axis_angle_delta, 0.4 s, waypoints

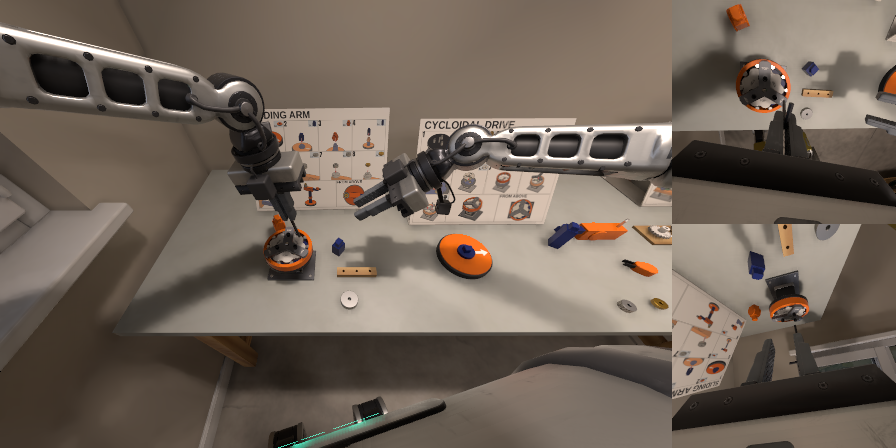R 421 -150 207, 20 74 -64, -97 26 0, 28. L 438 -3 211, -5 -17 -98, -36 -92 18, 5. Base. Head -14 49. Camera 116 -19 530, 64 -16 -75, -25 -97 0

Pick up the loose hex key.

right position: 0.0 0.0 0.0; rotation: -0.96 0.23 -0.15 0.1
left position: -0.3 0.0 0.0; rotation: 0.18 0.06 0.98 46.2; gripper: 0.0
